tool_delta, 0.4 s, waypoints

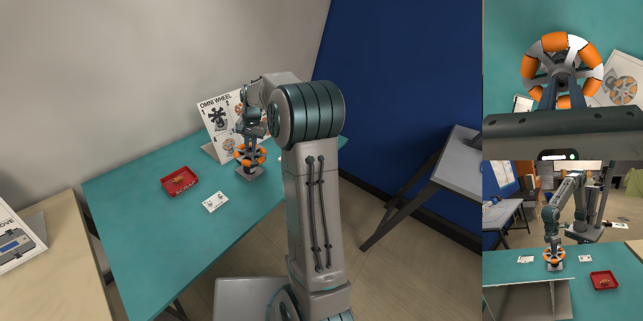R 38 477 591, 0 100 1, -92 0 38, 18. Base. Head -2 43. Camera 621, 0 68 73, 100 0 0

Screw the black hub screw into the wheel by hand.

R499501500500500384500 B500500500 E496499
